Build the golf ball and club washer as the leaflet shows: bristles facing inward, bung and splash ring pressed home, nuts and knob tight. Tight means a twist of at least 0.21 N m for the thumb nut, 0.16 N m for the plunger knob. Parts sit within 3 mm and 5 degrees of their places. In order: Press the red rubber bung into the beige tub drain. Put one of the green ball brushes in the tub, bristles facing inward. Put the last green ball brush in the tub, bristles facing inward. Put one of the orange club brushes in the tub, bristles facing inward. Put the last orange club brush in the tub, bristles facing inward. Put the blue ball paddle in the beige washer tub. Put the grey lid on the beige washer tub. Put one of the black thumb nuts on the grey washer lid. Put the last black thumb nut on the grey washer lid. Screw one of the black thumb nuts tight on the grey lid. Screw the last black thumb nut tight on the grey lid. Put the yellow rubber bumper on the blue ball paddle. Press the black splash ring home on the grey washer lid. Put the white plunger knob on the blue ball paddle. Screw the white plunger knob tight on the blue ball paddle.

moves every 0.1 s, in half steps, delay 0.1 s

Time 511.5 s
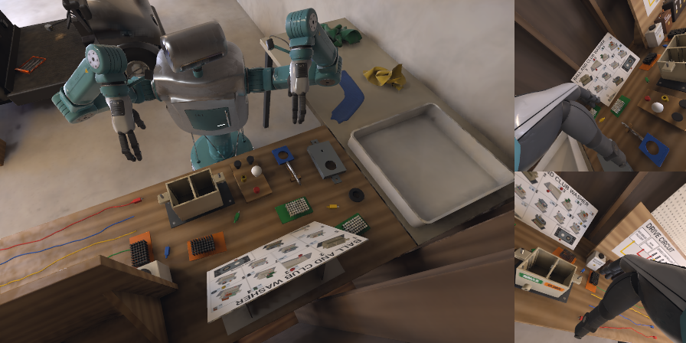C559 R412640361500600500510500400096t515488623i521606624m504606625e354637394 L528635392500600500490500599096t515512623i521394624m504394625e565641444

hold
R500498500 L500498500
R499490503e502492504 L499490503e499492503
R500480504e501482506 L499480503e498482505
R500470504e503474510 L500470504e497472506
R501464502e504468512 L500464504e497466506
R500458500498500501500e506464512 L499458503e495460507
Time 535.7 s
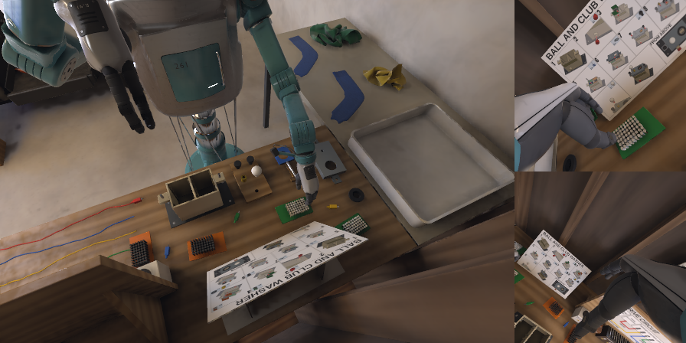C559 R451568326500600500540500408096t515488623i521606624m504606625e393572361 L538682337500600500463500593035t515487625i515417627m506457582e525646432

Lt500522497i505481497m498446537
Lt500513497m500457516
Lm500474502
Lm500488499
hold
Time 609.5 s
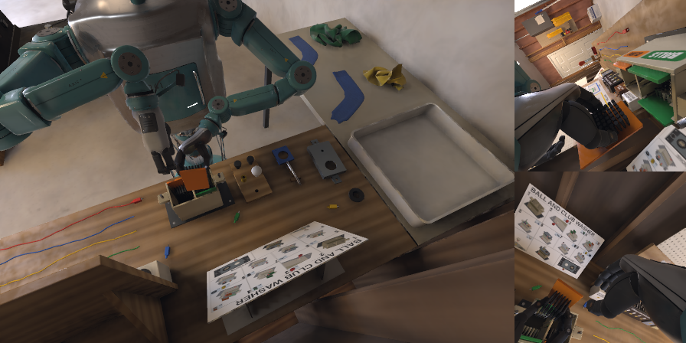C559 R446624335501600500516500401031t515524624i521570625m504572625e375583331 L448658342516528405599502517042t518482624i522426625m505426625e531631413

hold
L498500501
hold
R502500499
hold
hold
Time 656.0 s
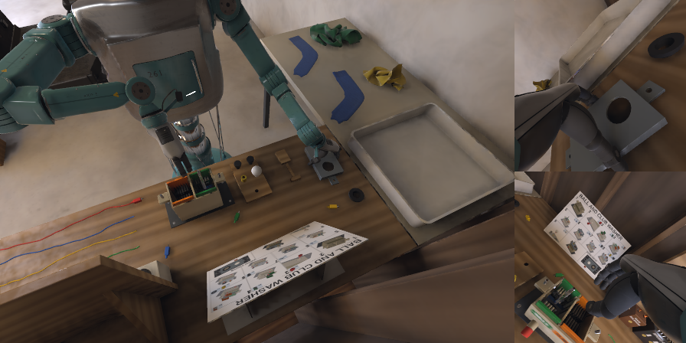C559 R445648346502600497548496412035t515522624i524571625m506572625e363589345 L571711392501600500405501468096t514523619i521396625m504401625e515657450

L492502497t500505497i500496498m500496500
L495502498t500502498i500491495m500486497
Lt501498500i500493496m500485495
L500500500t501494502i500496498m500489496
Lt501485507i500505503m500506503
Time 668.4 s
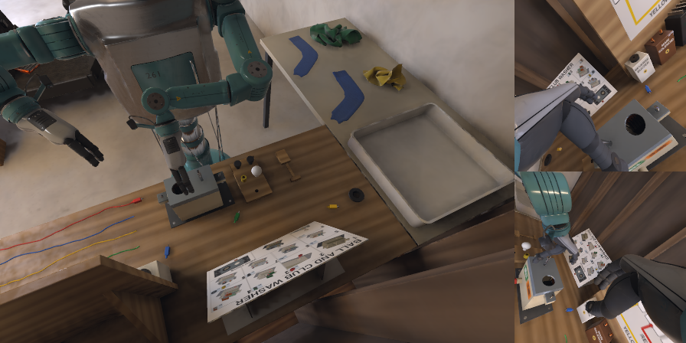C559 R395621330518598489583479449035t515522624i524571625m506572625e297591369 L440656339502600500460501592096t515522617i521385619m504384620e495615393

B520468501
B514479501
hold
hold
hold
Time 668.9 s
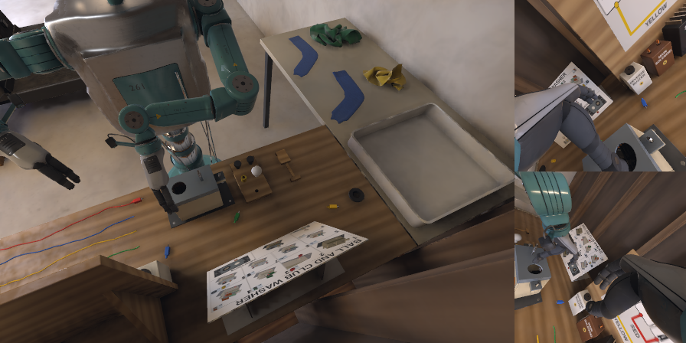C559 R388621320519598490583479449035t515522624i524571625m506572625e291592360 L434656329502600501460500591096t515522617i521385619m504384620e489615384

hold
hold
hold
hold
hold
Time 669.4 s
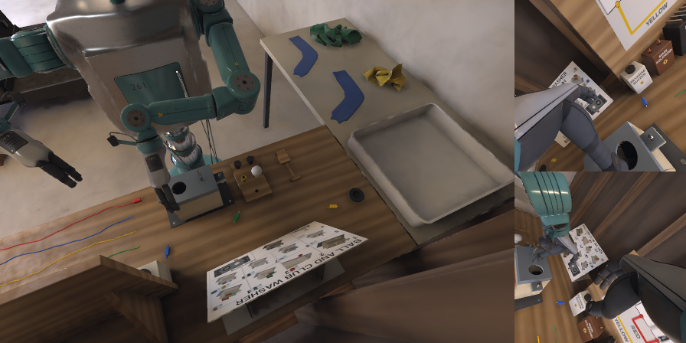C559 R389621320519598489583479449035t515522624i524571625m506572625e291592360 L434656329502600500460500592096t515522617i521385619m504384620e489615384

hold
R530500509503500496500t500499500i500502500m500501500 L511494508498504501500
R561500522505500493500t500497500i500503500m500503500 L525486518497508499500
R588500531506500490500 L542478528496512500500
R602502535507502487500t500497500i500503500m500503500 L551474532496514500500
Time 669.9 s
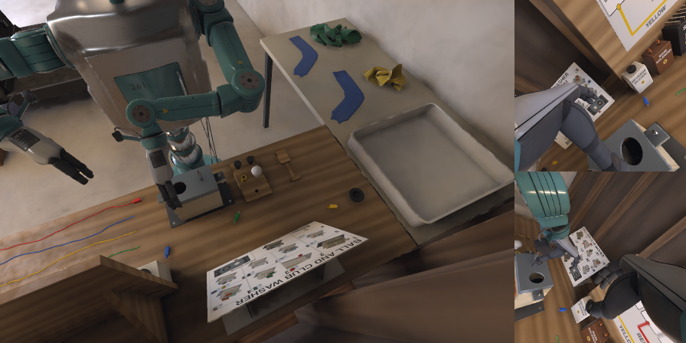C559 R399621324523597492582477448039t515520624i524574625m506574625e297589353 L439654332502600498464502593096t515522617i521385619m504384620e495615387

R604508536507502487500 L556470534496514500500
R601512538508500489500t500497500i500503500m500502500e576480442 L557468536496514500500
R597518540507500492500 L558470538497514499500
R595524543506500495500t500498500m500502500 L557470536496516500500e566480553
R590532548504498495500 L559470535496516500500
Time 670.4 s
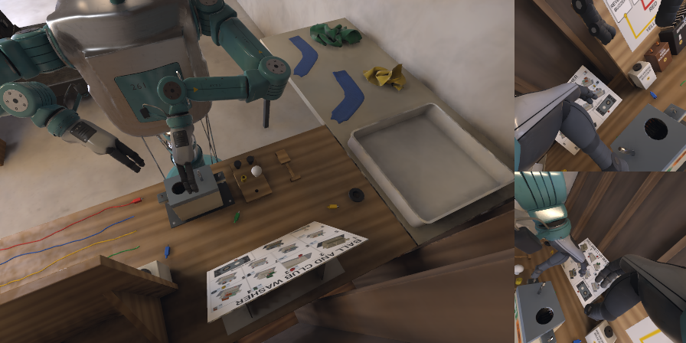C559 R426625334530595498580474446045t515517624i524577625m506577625e319585338 L454646341502600493477507597096t515522617i521385619m504384620e514612399

R586538552502498499500t500499500 L558468533496514500500
R579548556502498504500t500499500 L558470533496514500500
R575556558502496508500e610520474 L558472533496516500500
R569566559500496509500e612520485 L559472535496516500500
R564572559499496512500e608528491 L559468535496514500500
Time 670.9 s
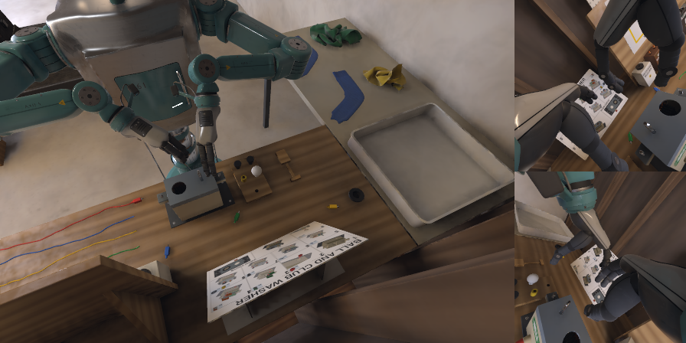C559 R447639349526597501583478448047t515516624i524577625m506578625e347590330 L469638350500599488491512599096t515522617i521385619m504384620e529608418

R563574560499496512500e608536500 L557468536496514500500
R563574560498496514500e611538510 L556470534496516500500
R563572555498496513500e608536521 L558470533496516500500
R560574554498496513500e600538527 L558470533496516500500
R560574554499494512500e595542536 L558468533496514500500
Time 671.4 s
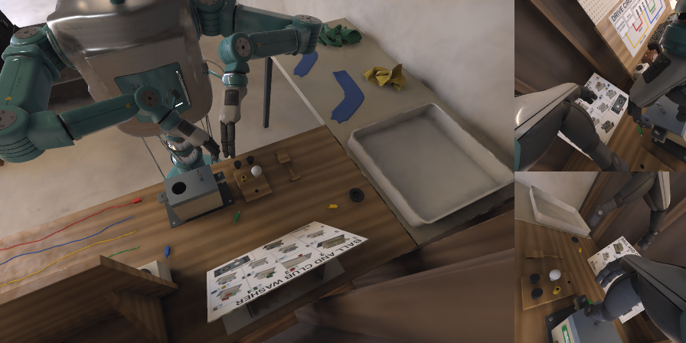C559 R463658364514599501586488451047t515516624i524577625m506578625e376599333 L484630359499599484505516599096t515522617i521385619m504384620e537603441

R561572556500494513500e592540542 L556468534496514500500
R562572558498496514500e585554550 L555470532496514500500
R560570559498496513500e570580556 L551472530496514500500
R551560550498496510500e549588556 L542478523496510502500
R537546537499498507500e531576547 L529484517498508501500
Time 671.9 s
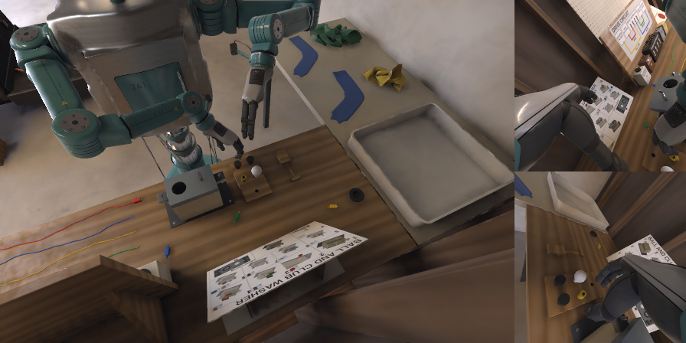C559 R478676379502600500589499455047t515516624i524577625m506578625e396616346 L498622367496598480517520596096t515522617i521385619m504384620e537598461

R519524519e515544528 L515492508
R505508506
hold
L498502501
hold
